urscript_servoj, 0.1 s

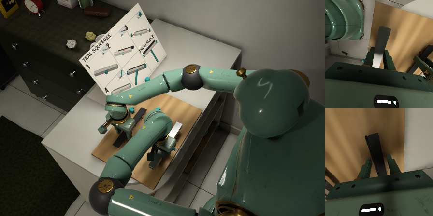R joints 86 0 -96 46 -123 92 -68, 588 -22 33, 0 0 -100, 100 -3 0, 44. L joints 97 14 -103 106 112 -93 29, 399 8 86, 0 0 -100, 100 -3 0, 25. Torso joints 299. Base. Camera 131 428 1090, 29 -49 -82, -88 -48 -2
servoj([1.5087, -0.0065, -1.6754, 0.8100, -2.1394, 1.6126, -1.1806]) # right
rq_move(153) # right
servoj([1.6853, 0.2435, -1.7962, 1.8504, 1.9513, -1.6219, 0.5065]) # left
rq_move(197) # left
set_torso([0.299])
set_base([0.000, 0.000, 0.0000])

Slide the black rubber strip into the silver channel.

servoj([1.5062, 0.0061, -1.6717, 0.8304, -2.1423, 1.6029, -1.1684]) # right
rq_move(246) # right
servoj([1.6856, 0.2454, -1.7954, 1.8523, 1.9510, -1.6211, 0.5061]) # left
rq_move(255) # left
set_base([0.000, 0.000, -0.0001])
